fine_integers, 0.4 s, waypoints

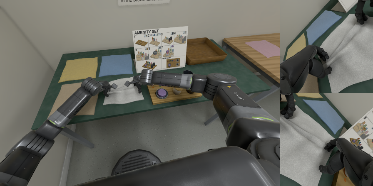R 544 -102 18, 1 0 -100, 99 16 1, 59, tips 15 10 124, 24 84 125, 6 83 126, -10 40 66, -21 39 59. L 542 106 16, 1 0 -100, -99 15 -1, 29, tips 15 -28 124, 23 -73 125, 6 -71 125, -10 -40 63, -21 -40 57. Base. Head -12 52. Camera 73 -16 595, 59 -13 -80, -21 -98 0
54414,-10203,1827,20336,23891,70,5858,1506,1000,12420,2357,8376,12542,624,8341,12551,-975,4004,6627,-2120,3946,5937,54230,10610,1641,-20404,23836,-142,2900,1542,-2819,12370,2314,-7298,12534,628,-7141,12475,-998,-4029,6347,-2110,-3960,5725,0,0,0,-2095,9087

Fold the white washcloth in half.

54303,-10182,2251,20369,23915,-2,5937,1510,978,12424,2363,8584,12544,624,8342,12451,-983,4044,6570,-2056,3946,5917,54066,10653,1997,-20424,23881,-21,3048,1548,-2499,12440,2295,-6976,12493,628,-7130,12557,-1001,-4006,6371,-2115,-3939,5832,2,14,1,-2090,9082
